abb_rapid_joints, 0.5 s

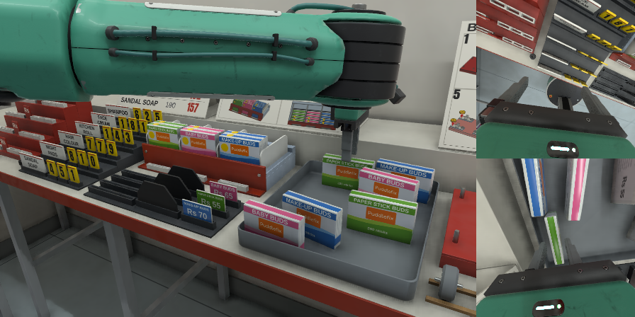R joints 75 67 -81 71 -94 83 -73, 614 -606 916, 1 0 -100, -97 23 -1, 38. L joints 76 45 -57 107 87 -115 58, 557 248 1102, 0 0 -100, 0 -100 0, 110. Torso joints 654. Base. Camera -194 -627 1226, 87 32 -38, 33 -94 -5
T_ROB_R: MoveAbsJ [74.9,66.9,-81.1,71.0,-93.9,82.6,-73.0], vmax, fine, tool0;
T_ROB_R: g_MoveTo 37.8;
T_ROB_L: MoveAbsJ [76.3,45.3,-56.6,106.7,86.9,-115.2,57.9], vmax, fine, tool0;
T_ROB_L: g_MoveTo 110.0;
Set_torso [654.2];
Set_base [0.0,0.0,0.0];

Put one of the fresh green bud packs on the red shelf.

T_ROB_R: MoveAbsJ [73.0,66.5,-81.4,70.3,-93.9,80.0,-73.3], vmax, fine, tool0;
Set_base [0.0,0.1,0.0];
